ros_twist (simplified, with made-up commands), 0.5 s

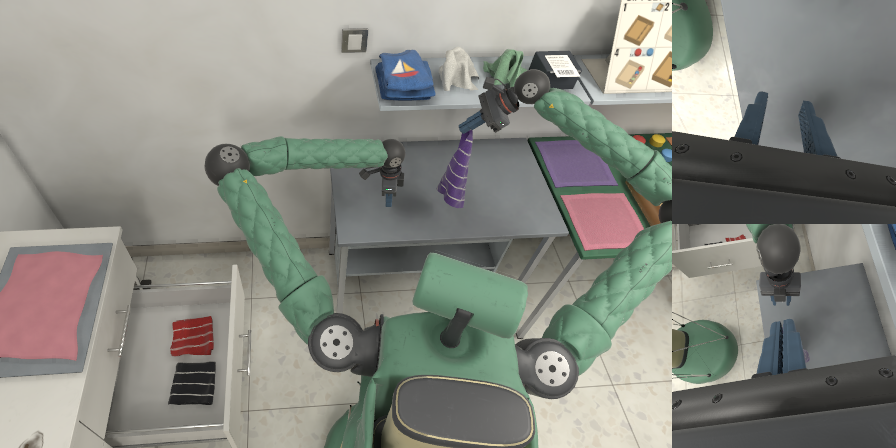R 705 -49 1174, -3 68 -74, 97 19 14, 2. L 686 130 852, 0 -9 -100, 100 0 -1, 36. Base. Camera -419 222 2120, 61 5 -79, 12 -99 3

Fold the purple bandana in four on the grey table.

right_twist: {linear: {x: 0.000, y: 0.000, z: 0.000}, angular: {x: 0.00, y: 0.00, z: 0.00}}
right_gripper: {position: 0.003}
left_twist: {linear: {x: 0.000, y: -0.001, z: 0.000}, angular: {x: 0.00, y: 0.00, z: 0.00}}
left_gripper: {position: 0.036}
cmd_vel: {linear: {x: 0.000, y: 0.000}, angular: {z: 0.000}}
